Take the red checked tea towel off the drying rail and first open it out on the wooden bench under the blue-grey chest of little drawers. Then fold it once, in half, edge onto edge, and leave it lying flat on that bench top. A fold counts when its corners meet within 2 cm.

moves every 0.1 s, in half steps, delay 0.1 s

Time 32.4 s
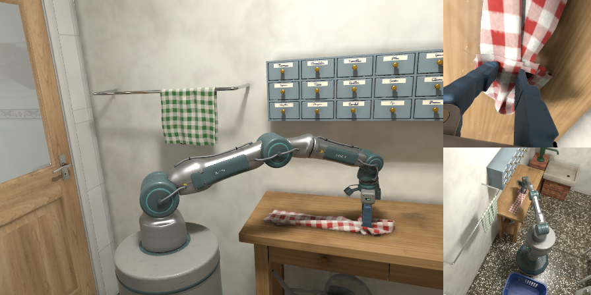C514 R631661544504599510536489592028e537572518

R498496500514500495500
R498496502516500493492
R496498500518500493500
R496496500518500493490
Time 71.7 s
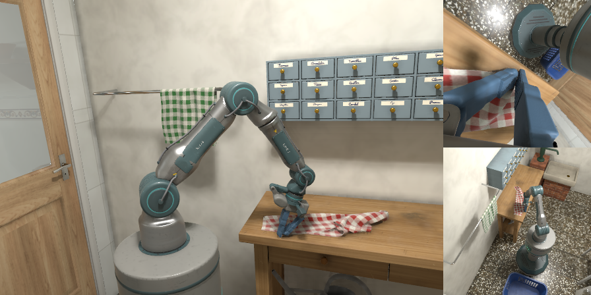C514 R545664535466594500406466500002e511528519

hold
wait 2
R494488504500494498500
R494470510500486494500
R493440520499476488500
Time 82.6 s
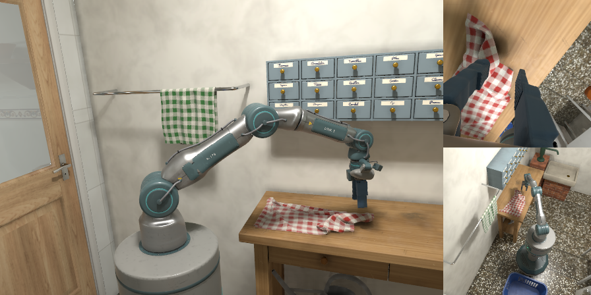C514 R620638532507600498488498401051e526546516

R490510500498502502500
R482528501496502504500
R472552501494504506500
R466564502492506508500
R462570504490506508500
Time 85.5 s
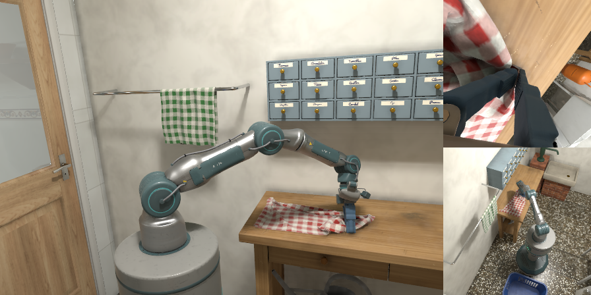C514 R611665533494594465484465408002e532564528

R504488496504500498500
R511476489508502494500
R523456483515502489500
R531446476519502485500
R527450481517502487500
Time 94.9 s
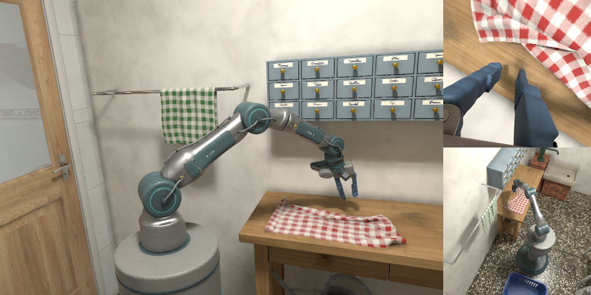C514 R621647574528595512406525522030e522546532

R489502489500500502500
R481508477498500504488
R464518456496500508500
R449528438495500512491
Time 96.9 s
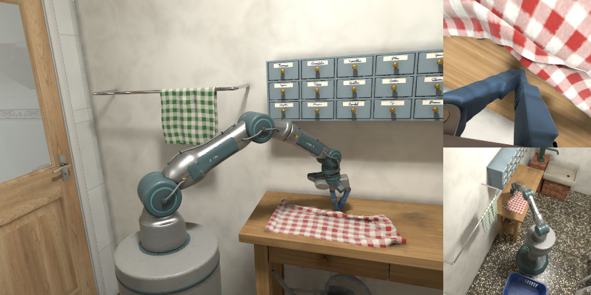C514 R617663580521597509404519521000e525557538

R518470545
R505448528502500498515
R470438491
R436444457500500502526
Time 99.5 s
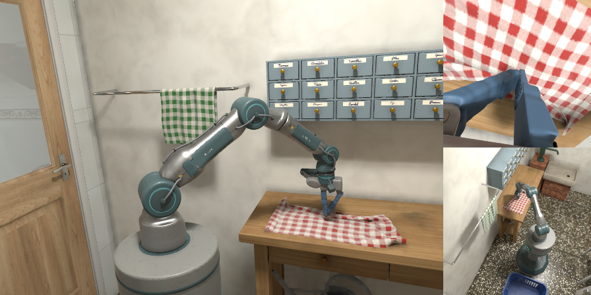C514 R596659556501600498407502535000e520541529

R507526518
R516508545
R519500555500500498500
R521498557500500496500
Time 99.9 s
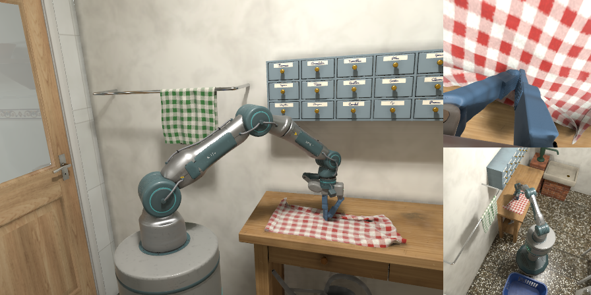C514 R598664562499600497407501537000e523548532

R521496555
R521496557502500496500
R523498557502500494500
R521498555500500494500
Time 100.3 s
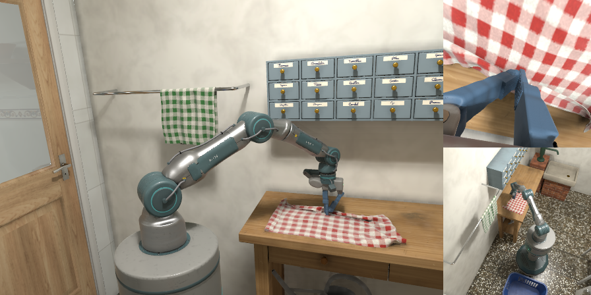C514 R603664574502600497407503537000e525556538

R521498555498500494500
R521496555498500492500
R521494555500500492500
R516486549500500492510
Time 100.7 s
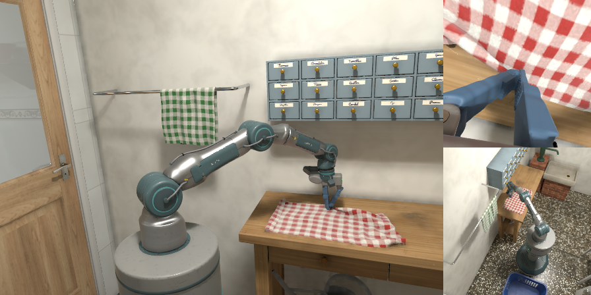C514 R608664586506600495407508537000e525565545

R501458524502496492500
R482430495506494492525
R462422464509490490500
R452440450509488490506
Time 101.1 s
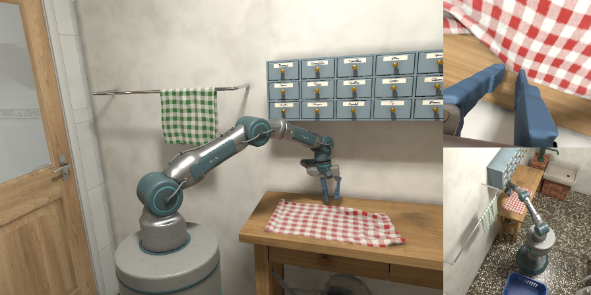C514 R607654589512599497407512534025e523561547

R458462456506490492500
R473476471504494496500
R487490487
hold
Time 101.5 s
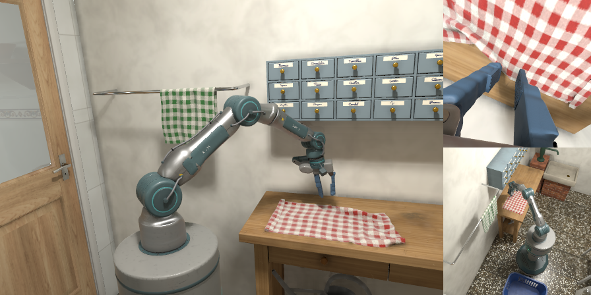C514 R600647582518598503406516529030e514541539

hold
hold
R477500489500500502493
R453506480500500506479
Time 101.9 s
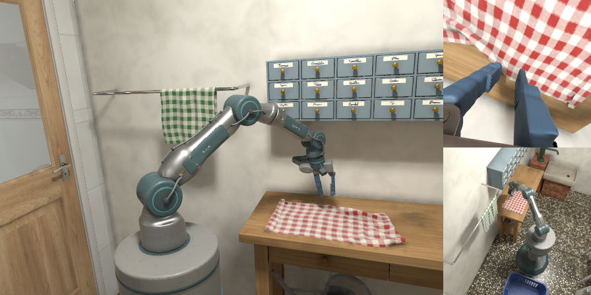C514 R599647582517599502406516529030e514540539

R422512470498500510500
R402520463499500512474
R396530463499500514500
R398540467499500516500
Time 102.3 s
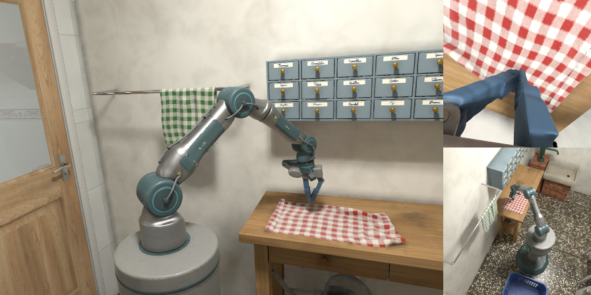C514 R582651575510599502405509529000e509532536

R413552478499500518500
R429558487499500516500
R458548494498500510500
R480530499
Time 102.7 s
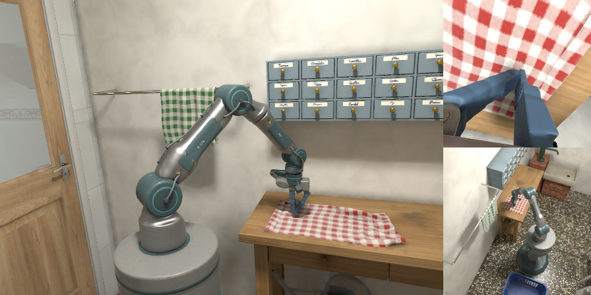C514 R566662571500600501404499529000e506530536

R486510503
R478500505
R461500512
R447502519
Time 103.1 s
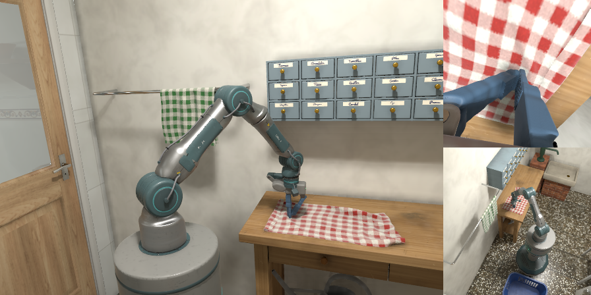C514 R562664572499600501404499529000e506531538

R437502523
R435502523
R435502523
R435502523
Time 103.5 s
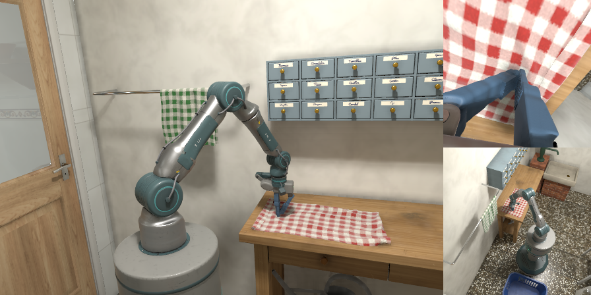C514 R550664577499600500404499529000e501527541

R435502521
R439502521
R453502514
R468498510
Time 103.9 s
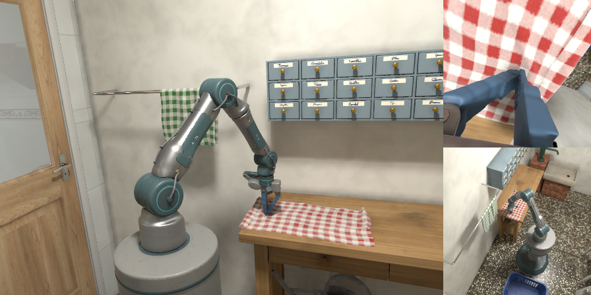C514 R537664582499600500404499529000e494524544

R486482503
R502460494
R529436477502496500500
R552422461500494498500
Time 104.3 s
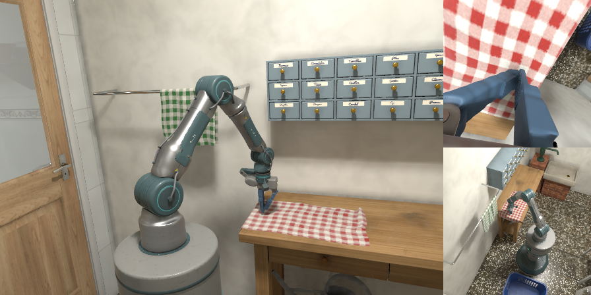C514 R536659582499600500404499529000e491522543

R568418451500494496500
R572422448498494494500
R571424446498494494500
R568426449498494494500
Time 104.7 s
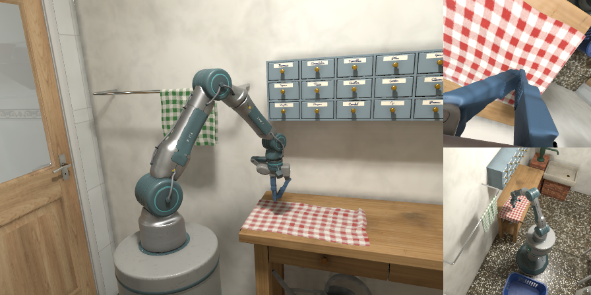C514 R550643572502600500403502524000e489516533

R554440457498494494500
R539458470
R519478485500498498500
hold
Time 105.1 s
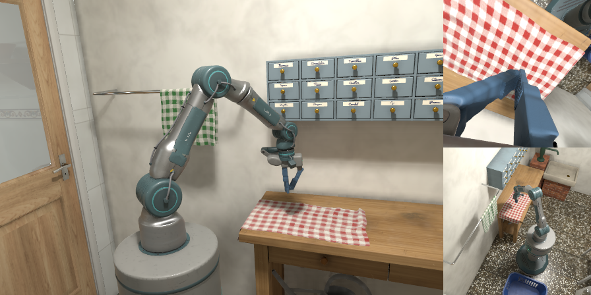C514 R561632565505600500402505521000e489513526

hold
hold
hold
hold
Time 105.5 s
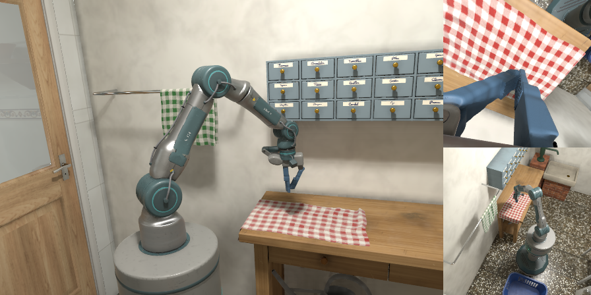C514 R561632565505600500402505520000e489513526

hold
hold
hold
R520508491
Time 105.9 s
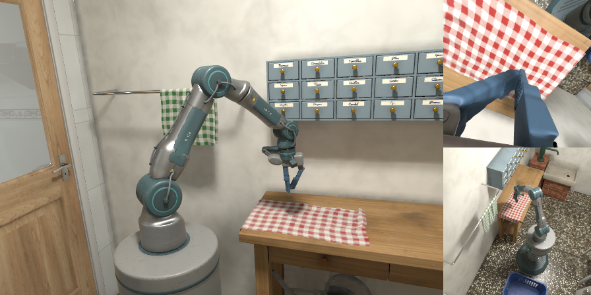C514 R561632565505600500402505520000e489513526

R543518484500502500500
R573530474500504500500
R591536470500506500500
R598540465
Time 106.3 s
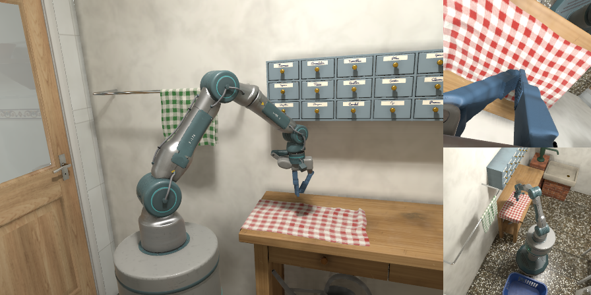C514 R572637561505600500403504522000e496517527

R600542465502504498500
R600542463502506496500
R600542465502506496500
R601542467500504498500
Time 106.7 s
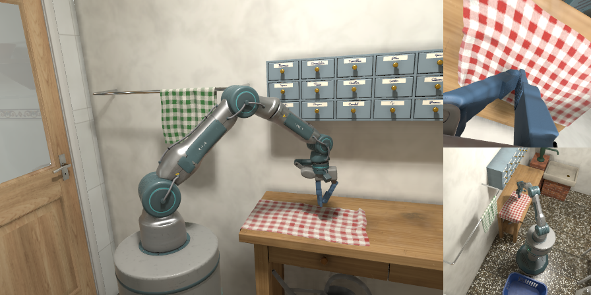C514 R593646554504600501404504526000e512531526

R597546467500504498500
R579560474500504498500
R557570483
R532556490
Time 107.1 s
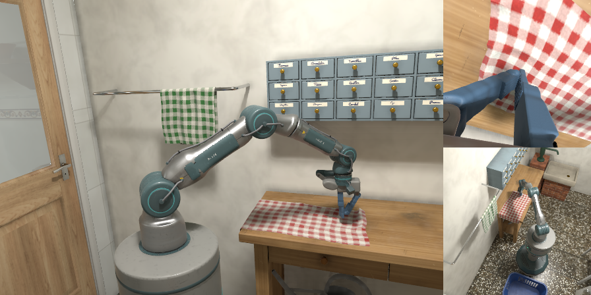C514 R612658549504600501404503529000e526549524

R510532498
R494510502
R484500507
R475500511
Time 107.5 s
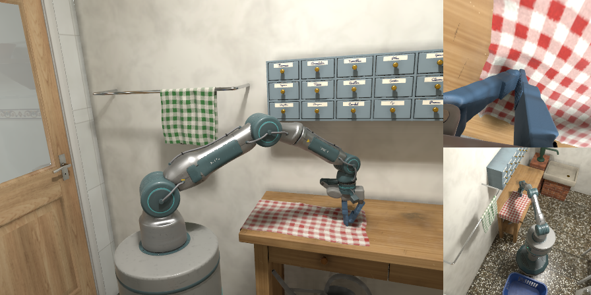C514 R614665548505600501404504529000e530556524

R467500514
R471500511
R478500509
hold
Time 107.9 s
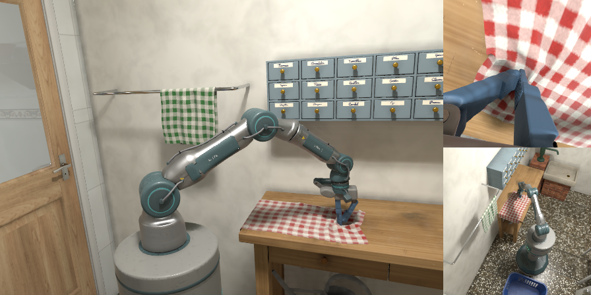C514 R609665551505600501404505529000e527551526

R494500500
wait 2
R494478500
R484460507
R457456520
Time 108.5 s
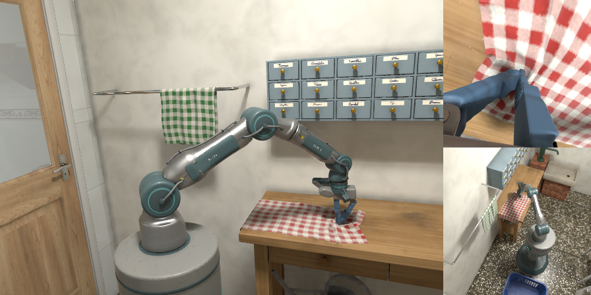C514 R608664551505600500404505529000e526550526

R428470536500500502500
R406482547500500504500
R398494551500500504500
R394498551500500506500
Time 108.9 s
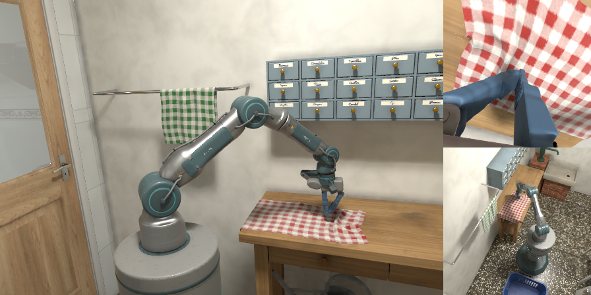C514 R595657558504600501404504529000e518539529

R394498549
R394498549500500506500
R394500549
R400502549500500506500
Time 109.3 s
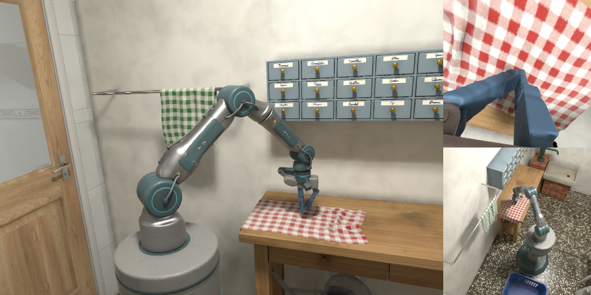C514 R572657568502600500404501529000e507530534

R408508545
R428520534502500504500
R447530525
R467530516
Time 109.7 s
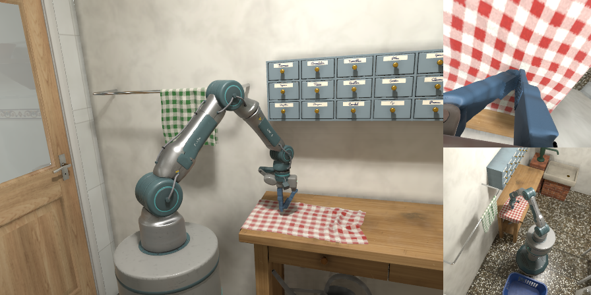C514 R553660578500600500404500529000e500526540

R480524509
R484510505
R484502503
R476502507
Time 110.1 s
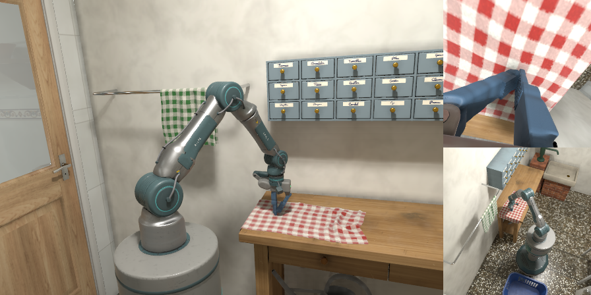C514 R548664581499600501404499529000e499527543

R467502512
R461502514
R463502514
R472502509
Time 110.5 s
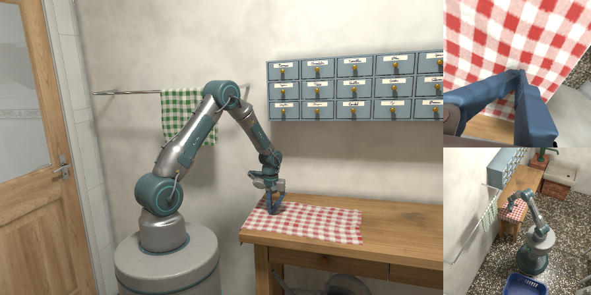C514 R542664583499600501404499529000e496526544

R482498505
R494480498
R507458490
R541450472500498500500
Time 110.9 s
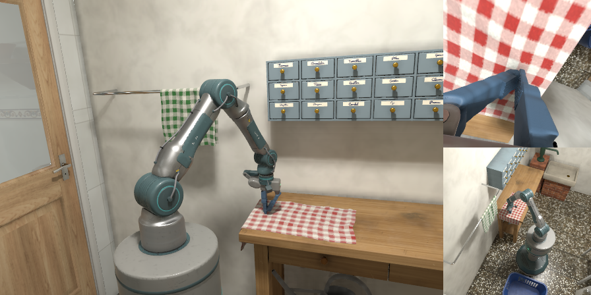C514 R539663585499600500404499529000e494525545

R570456457500496498500
R592468447500496498500
R597474445500496496500
R599478445500496496500
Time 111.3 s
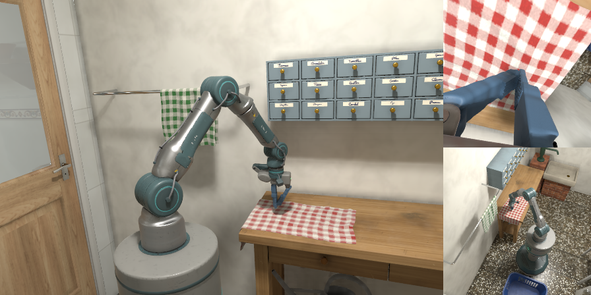C514 R552655577500600501404499527000e497523538

R599478443500496496500
R599478443498496496500
R599476443498496494500
R599476445500496494500
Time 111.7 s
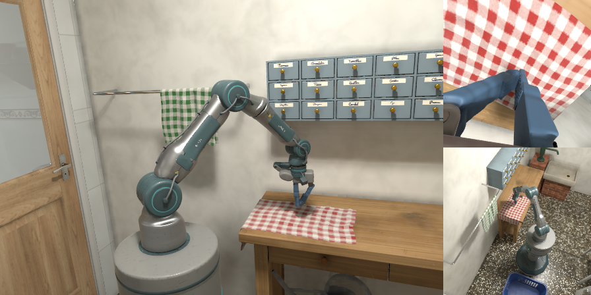C514 R573650566501600501403501524000e505527532

R595478445500496494500
R578482454
R556486467500498496500
R529492483
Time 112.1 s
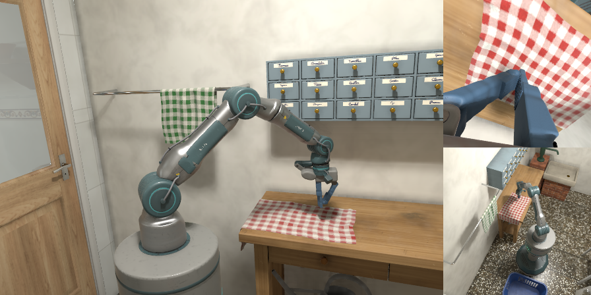C514 R593646556504600501402504521000e513533526

hold
hold
hold
R498496500
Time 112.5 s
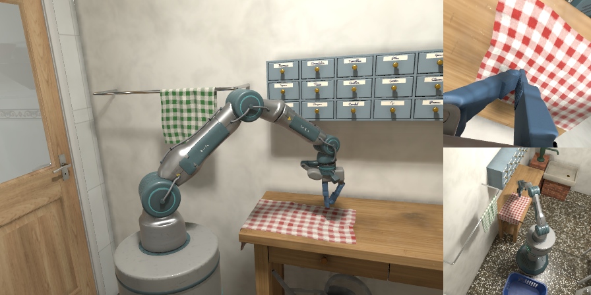C514 R597646553505600501402505520000e515534525

hold
hold
R498498502
hold
hold
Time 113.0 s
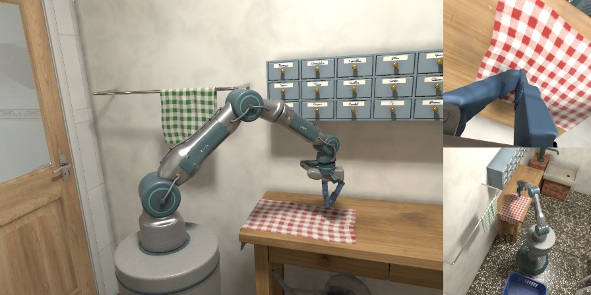C514 R597646554505600501402505520000e515534525

hold
R502508498
R506524500500504500500
R514550499500508502500
R520568499500512502500
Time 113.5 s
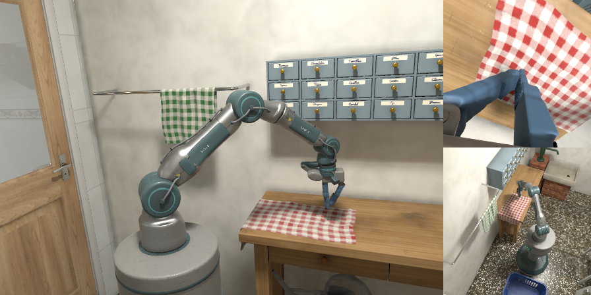C514 R598648554505600501402505521000e516536526

R520570497500510502500
R514556497500506502500
R506534498500504500500
R504518498
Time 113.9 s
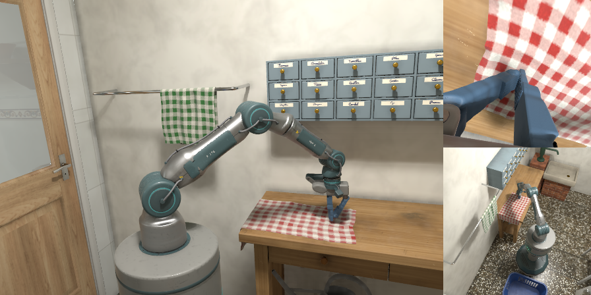C514 R602662554503600500404503528000e523546527

R510504494
R521500489502500496500
R539500482502500494500
R553498477502500492500
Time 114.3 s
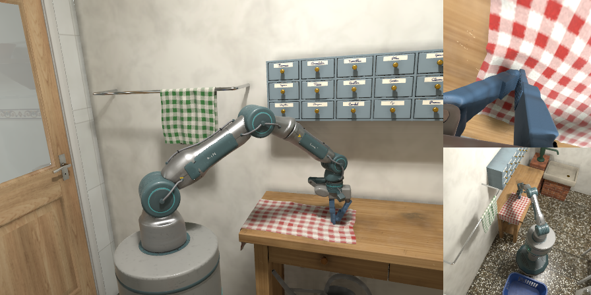C514 R604665553504600501404504529000e525549527

R561498475502500492500
R563498473502500492500
R561498473502500492500
R561498473502500492500
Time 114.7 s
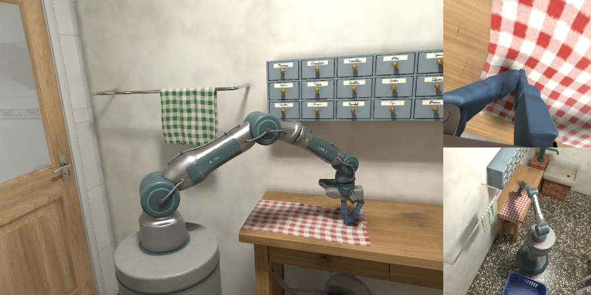C514 R617664548509600502405508529000e530555524

R561498473502500492500
R561498475502500490500
R559498475500500490500
R557498475500500492500
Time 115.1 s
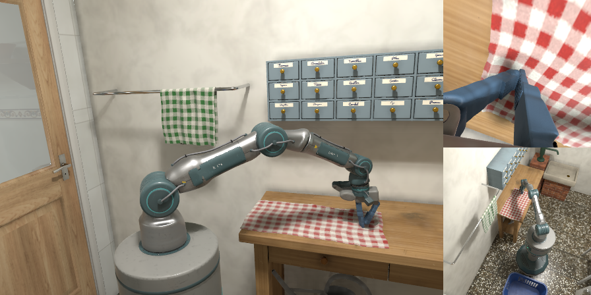C514 R630664543514599503405512529000e534565521

R545498482502500494500
R531496486502500494500
R512486493
R496472498500498498510
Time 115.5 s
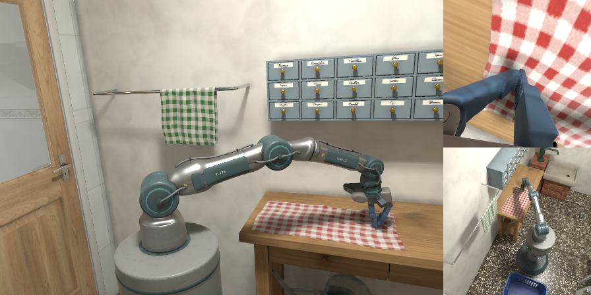C514 R640664539518598504406516529000e538576518

R480446499498494500508
R464430496498490502521
R442418493496480506500
R423416490494472510537
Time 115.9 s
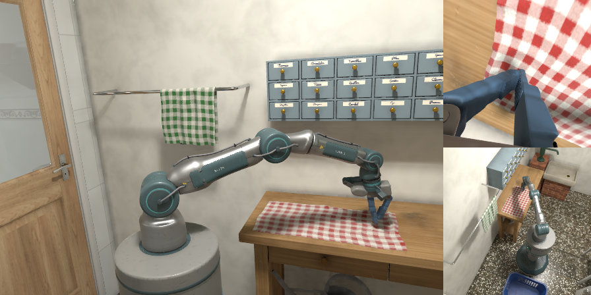C514 R637655538518598504405516525000e535566518

R417414490493468510500
R417414490493468510540
R424422492495472512524
R433434491495476512510
